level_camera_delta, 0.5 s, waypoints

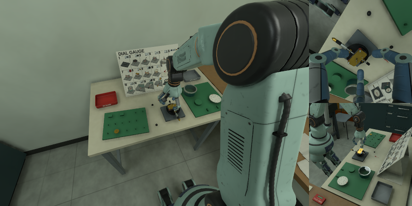R 91 536 448, 0 100 0, -48 0 88, 58, tips 0 -37 140, 32 19 140, -32 19 140. Base. Head -17 50. Camera 649, 0 77 64, 100 0 0

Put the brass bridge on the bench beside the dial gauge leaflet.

R526513526501522500501t500500499i500501500m499500500 B500500500
